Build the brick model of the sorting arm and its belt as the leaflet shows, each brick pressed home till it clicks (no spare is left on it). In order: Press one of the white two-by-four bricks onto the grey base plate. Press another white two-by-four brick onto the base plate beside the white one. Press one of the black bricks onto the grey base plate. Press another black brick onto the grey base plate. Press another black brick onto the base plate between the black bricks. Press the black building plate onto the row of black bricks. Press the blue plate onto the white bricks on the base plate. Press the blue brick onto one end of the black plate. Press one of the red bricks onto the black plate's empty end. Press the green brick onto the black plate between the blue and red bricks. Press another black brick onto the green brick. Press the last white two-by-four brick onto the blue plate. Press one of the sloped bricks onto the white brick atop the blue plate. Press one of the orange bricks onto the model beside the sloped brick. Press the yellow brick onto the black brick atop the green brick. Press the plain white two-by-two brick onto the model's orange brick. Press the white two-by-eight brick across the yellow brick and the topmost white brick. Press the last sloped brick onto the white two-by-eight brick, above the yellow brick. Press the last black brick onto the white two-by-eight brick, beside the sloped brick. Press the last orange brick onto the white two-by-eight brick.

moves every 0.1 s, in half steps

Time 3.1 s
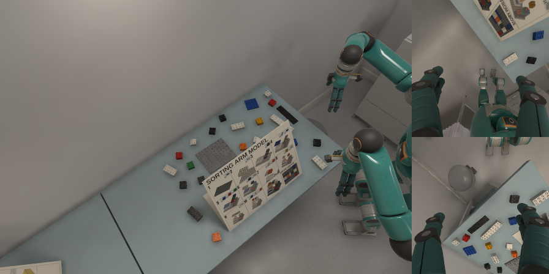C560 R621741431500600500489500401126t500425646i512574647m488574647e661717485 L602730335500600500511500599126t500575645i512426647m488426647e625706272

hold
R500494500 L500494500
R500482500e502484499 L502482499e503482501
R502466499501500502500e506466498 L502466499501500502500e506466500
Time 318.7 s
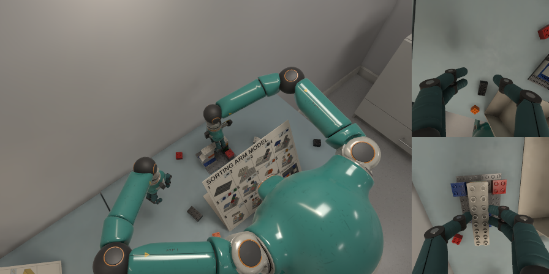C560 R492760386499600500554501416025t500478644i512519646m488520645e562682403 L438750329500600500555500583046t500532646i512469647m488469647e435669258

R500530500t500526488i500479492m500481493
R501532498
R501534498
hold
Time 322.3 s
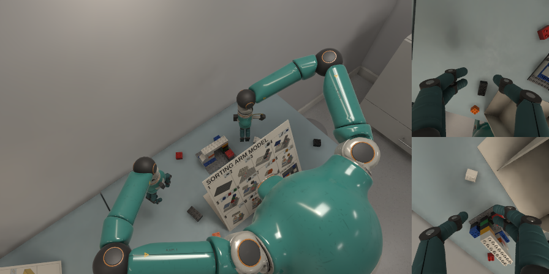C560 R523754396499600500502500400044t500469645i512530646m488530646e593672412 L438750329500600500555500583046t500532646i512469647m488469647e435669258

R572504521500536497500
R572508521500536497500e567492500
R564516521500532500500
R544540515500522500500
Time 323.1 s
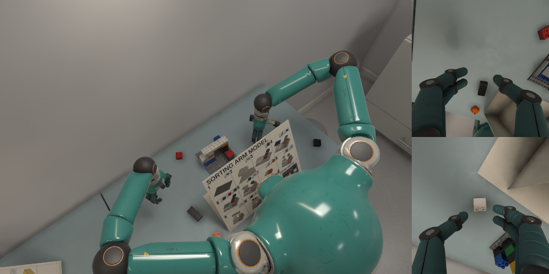C560 R541769402500600499470499405044t500469645i512530646m488530646e607678414 L438750329500600500555500583046t500532646i512469647m488469647e435669258

R501538498e486514505
R501528498 Le500498503
R500518500
R498506503
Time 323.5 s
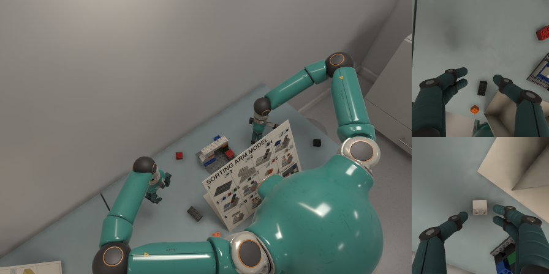C560 R541776402500600500470500404044t500469645i512530646m488530646e605679415 L438750329500600501555499583046t500532646i512469647m488469647e435668258

R503512500
hold
R500500500
hold
hold
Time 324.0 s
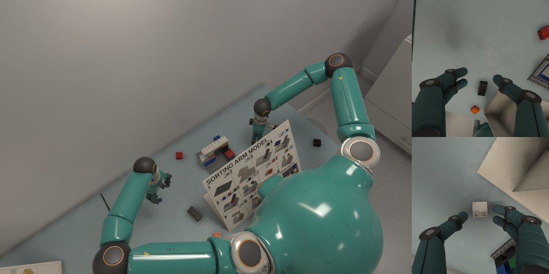C560 R541777402500600500470500404044t500469645i512530646m488530646e605680415 L438750329500600500555500583046t500532646i512469647m488469647e435669258

R497508500
R496518502
R496522502
R499524502
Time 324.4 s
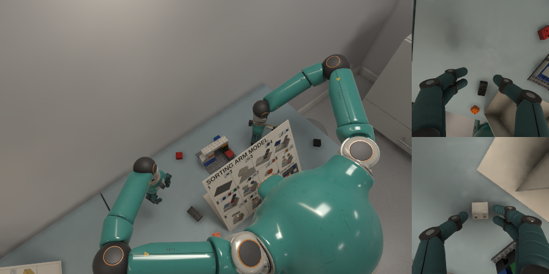C560 R541780402500600500470500404044t500469645i512530646m488530646e603682415 L438750329500600500555500583046t500532646i512469647m488469647e435669258

R499522502
R499518502
R499512502
R500508500
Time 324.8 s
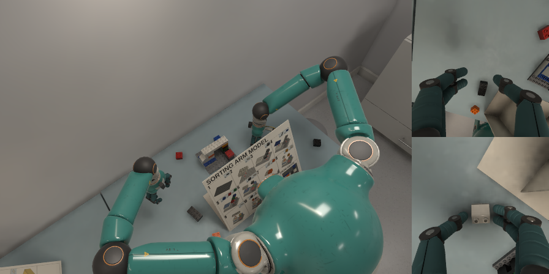C560 R540784403500600500470500405044t500469645i512530646m488530646e602685416 L438750329500600500555500583046t500532646i512469647m488469647e435669258

R500504500
hold
hold
Rt500505500i500496500m500496500
hold
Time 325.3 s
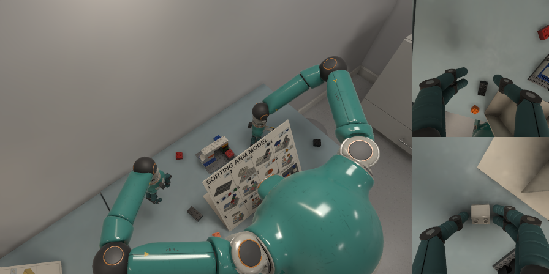C560 R540784403500600500470500404041t500471645i512529646m488529646e602685416 L438750329500600500555500583046t500532646i512469647m488469647e435669258

Rm500495500
Rt500505500i500496500m500496500
Rt500505500i500496500m500496500
Rm500496500
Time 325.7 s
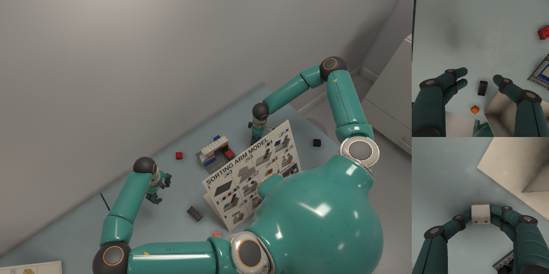C560 R540784403500600500470500405030t500477645i512524646m488524646e602685416 L438750329500600500555500583046t500532646i512469647m488469647e435669258

Rt500505500i500496500m500496500
Rt500501500i500501500m500500501
Rt500510496i500493498m500493498
Rt500520492i500486496m500485495
Rt500527488i500479493m500478492
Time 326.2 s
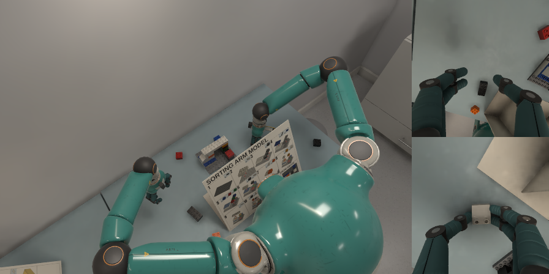C560 R540784403500600500470500405026t500480645i512523646m488523646e602685416 L438750329500600500555500583046t500532646i512469647m488469647e435669258

Rt500525488
Rt500525488i500479493m500478492
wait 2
R500486500
R500468500
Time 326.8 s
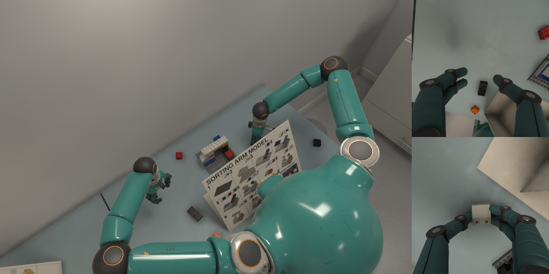C560 R540782403500600500470500405025t500480645i512523646m488523646e602684416 L438750329500600500555500583046t500532646i512469647m488469647e435669258

R499452502
R499442502
R498426499
R500416497
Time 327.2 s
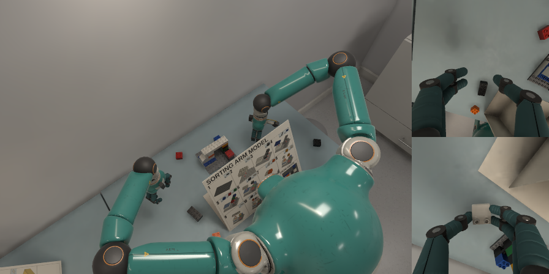C560 R540768403499600500470500405025t500480645i512523646m488523646e606678414 L438750329500600500555500583046t500532646i512469647m488469647e435669258

R500412500
R497414500501498498500
R485422496501490498500
R472434491498482499500e482468491
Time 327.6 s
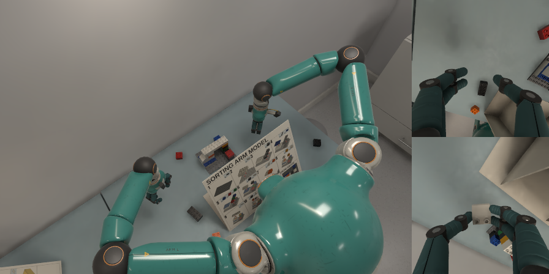C560 R538750402500600500475500403025t500480645i512523646m488523646e609670412 L438750329500600500555500583046t500532646i512469647m488469647e435669258

R455462486498474499500 Le500500503
R445488484500466500500
R439494482502462501500
R444512481498464499500
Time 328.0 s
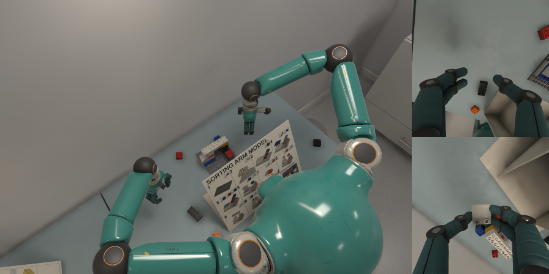C560 R528747399500600500497500400025t500480645i512523646m488523646e599667411 L438750329500600500555500583046t500532646i512469647m488469647e435668258

R442504484500464500500
R444502485502464501500
R442500484502464501500
R440496483500464500500
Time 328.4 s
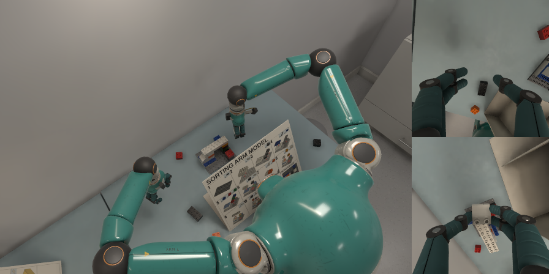C560 R514747395500600500527500404025t500480645i512523646m488523646e586670410 L438750329500600500555500583046t500532646i512469647m488469647e435668258

R442496484500464500500
R445498484499466502500
R452506487499470502500
R460514490502474501500
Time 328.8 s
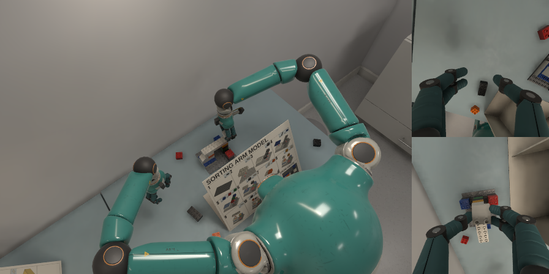C560 R503748392500600500550500413025t500480645i512523646m488523646e575673407 L438750329500600500555500583046t500532646i512469647m488469647e435668258

R475526494502482501500
R487534498500492500500
R497530500
R500518500
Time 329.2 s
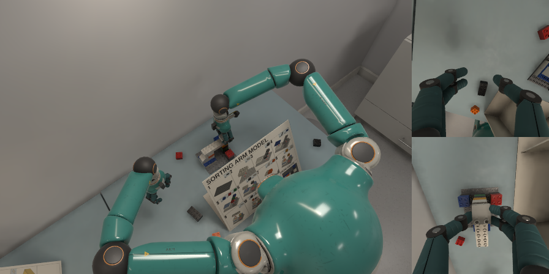C560 R500754391501600500555500416025t500480645i512523646m488523646e571677407 L438750329500600500555500583046t500532646i512469647m488469647e435668258

R500508500
R498506499
hold
R500500500
